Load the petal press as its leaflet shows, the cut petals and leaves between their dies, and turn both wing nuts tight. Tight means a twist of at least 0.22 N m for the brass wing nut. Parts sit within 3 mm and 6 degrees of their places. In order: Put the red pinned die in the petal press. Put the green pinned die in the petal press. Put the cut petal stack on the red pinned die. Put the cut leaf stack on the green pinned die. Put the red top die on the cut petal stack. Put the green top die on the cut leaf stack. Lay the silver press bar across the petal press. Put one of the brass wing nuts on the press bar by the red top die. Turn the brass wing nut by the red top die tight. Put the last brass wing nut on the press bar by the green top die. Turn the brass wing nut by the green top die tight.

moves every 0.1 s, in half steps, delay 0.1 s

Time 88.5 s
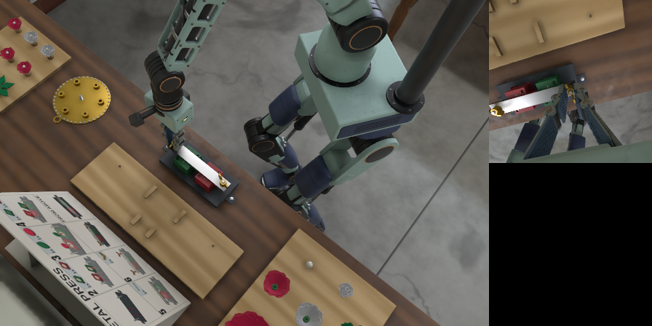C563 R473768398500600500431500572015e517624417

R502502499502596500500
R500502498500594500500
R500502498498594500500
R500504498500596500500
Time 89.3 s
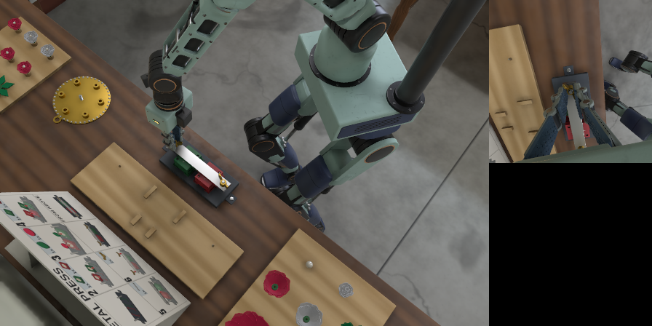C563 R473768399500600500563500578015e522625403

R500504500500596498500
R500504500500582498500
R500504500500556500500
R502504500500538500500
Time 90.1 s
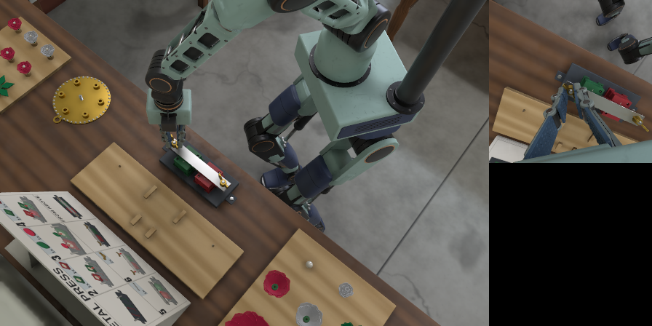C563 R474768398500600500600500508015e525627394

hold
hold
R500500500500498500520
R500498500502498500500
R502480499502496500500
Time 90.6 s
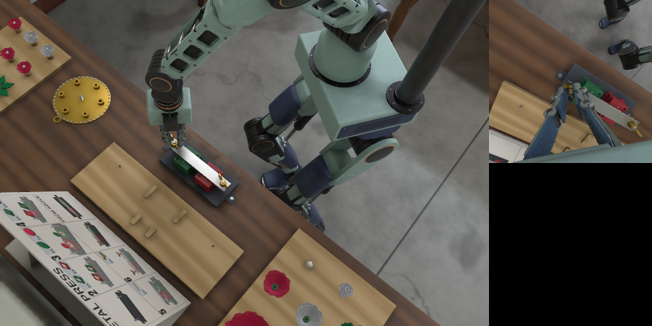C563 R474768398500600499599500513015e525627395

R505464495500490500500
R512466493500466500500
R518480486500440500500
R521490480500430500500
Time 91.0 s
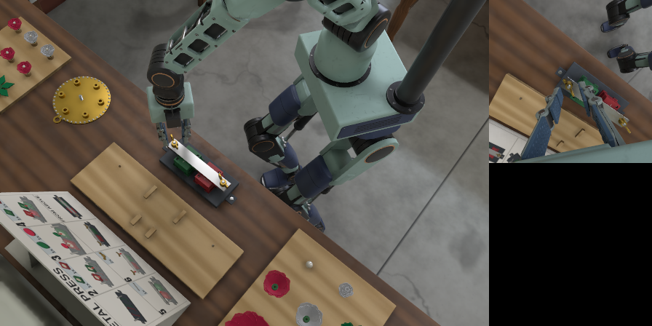C563 R475762398500600500597500525035e529623397

R521494480500428500500
R524496479500428498500
R525498479500428498500
R525498479500428500500
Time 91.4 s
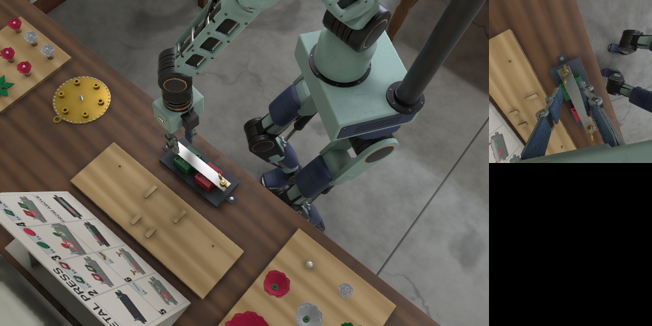C563 R480761393500600500569500572035e532620400

R525498481500428500500
R525498481500426500500
R524498479500428500500
R525498481500430498500
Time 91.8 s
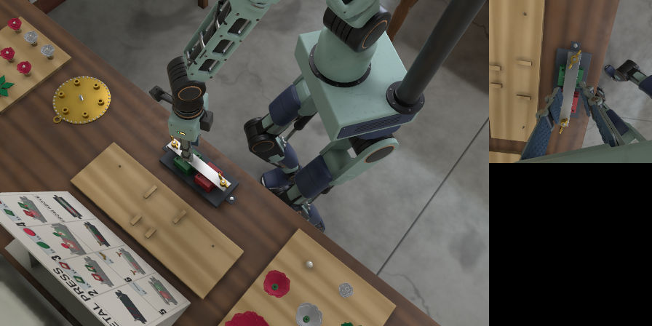C563 R485760389500600500520500598035e533618404

R525500481500428498500
R523500481500428500500
R523500481500428500500
R523500481500430500500
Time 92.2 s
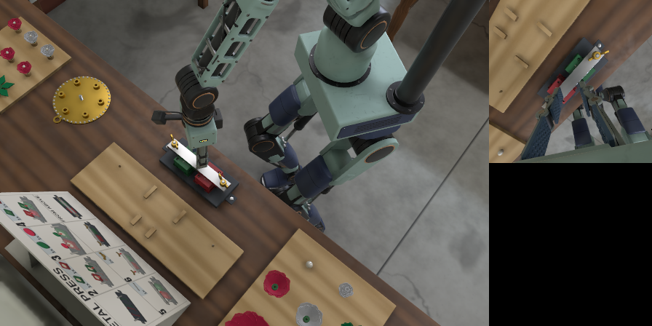C563 R490760384500600501465499594035e534617406

R525500479500428500500
R525500479500428498500
R524502479500428498500
R524504479498428500500
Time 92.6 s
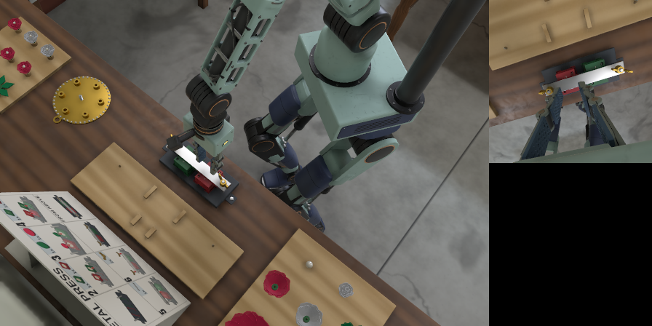C563 R495760380499600501421499562035e534616408

R525504479498430500500
R526506477500428500500
R524510479500428500500
R523516483500434498500
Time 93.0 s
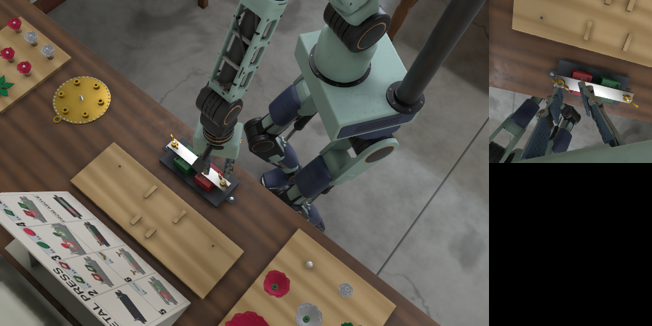C563 R501761375499600500401499511034e533616409

R517522488500446500500
R508528492500468500500
R502528499500490500474
R498518500
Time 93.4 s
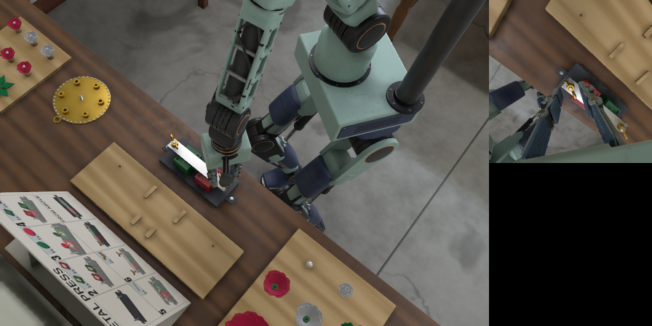C563 R505766372500600500404500471035e529619407

hold
hold
hold
hold
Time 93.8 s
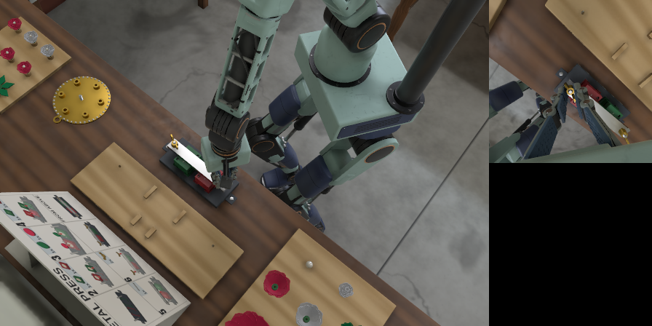C563 R504768372499600500404499471015e528620405

R500498500500504500500
R500500500500526500504
R502500500500548500500
R500502500500558500500
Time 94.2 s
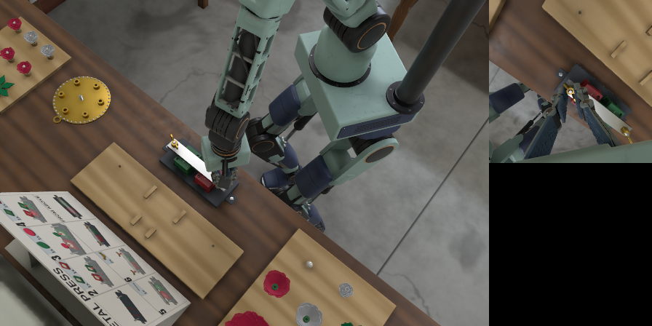C563 R504768372499600500402499479015e529620405

R500502500500562500500
R500500500500498500500
hold
hold
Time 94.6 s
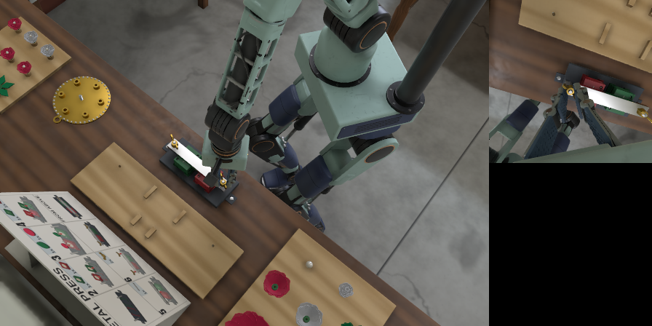C563 R504768372499600500400499503015e530620403

hold
hold
R500500500500498500521
hold
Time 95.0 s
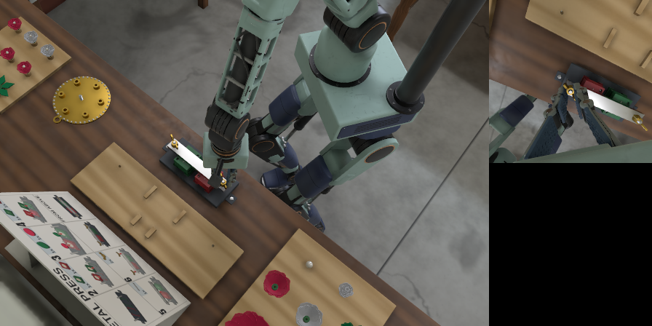C563 R504768372499600500400499499015e530620404

R500500500500500500500
hold
hold
R500482500
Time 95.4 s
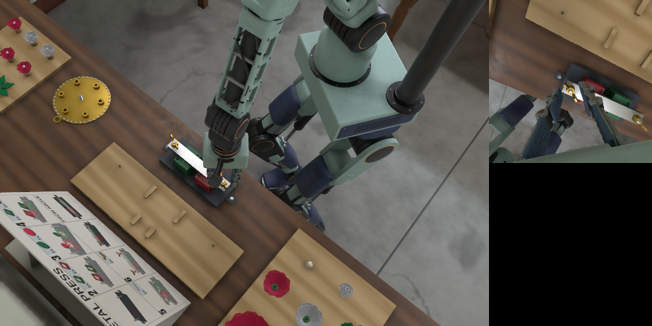C563 R504768372499600500400499498036e530620404

R502454500500500500540
R506428501500512500540
R508414502500530500540
R516410504500538500540
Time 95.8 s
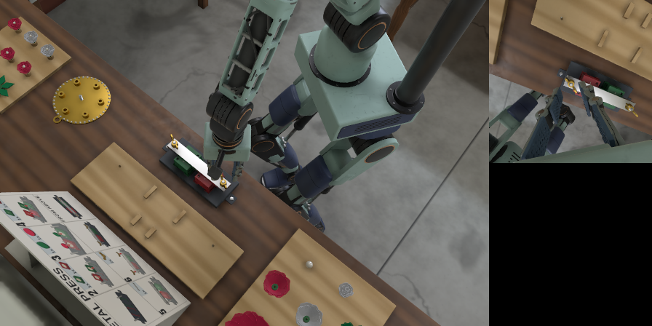C563 R505756372499600500400499505036e536615409

R521414505500540498540
R521428505500534498540
R516444504500526498540
R510466502500516498533
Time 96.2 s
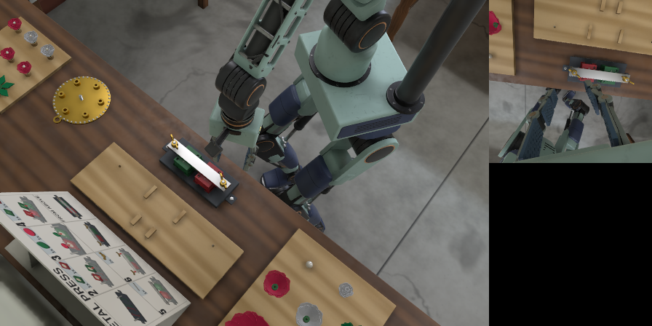C563 R509739373499600500405499531064e551607418

hold
R500500500
R500500500
hold
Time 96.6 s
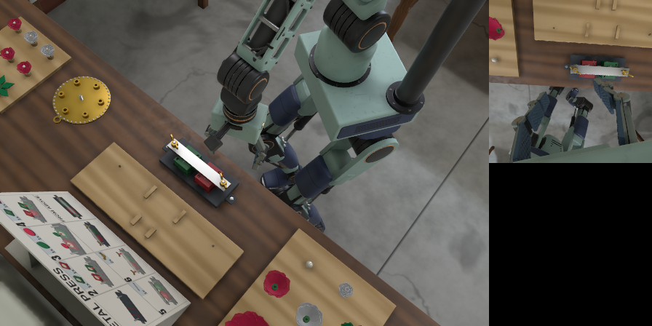C563 R510736373500600500407500536090e554606420

hold
hold
hold
hold
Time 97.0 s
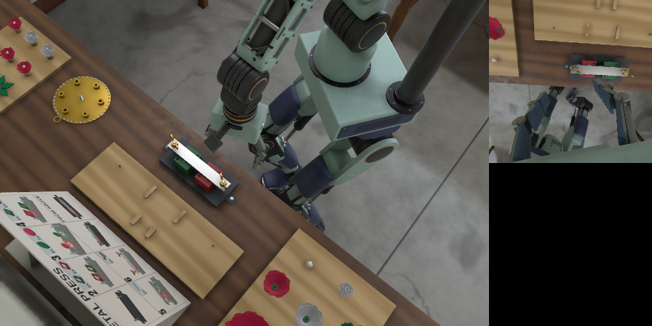C563 R510736373500600500407500536090e554606420

hold
hold
hold
hold
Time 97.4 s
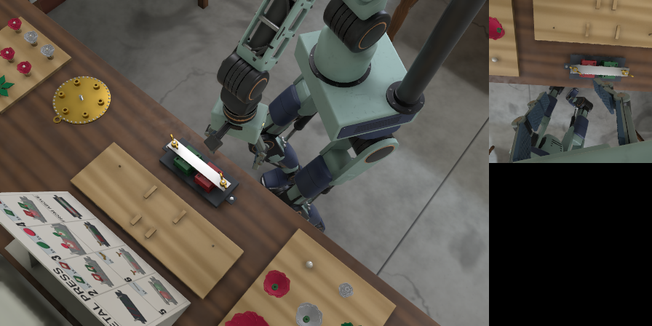C563 R510736373500600500407500536090e554606420

done
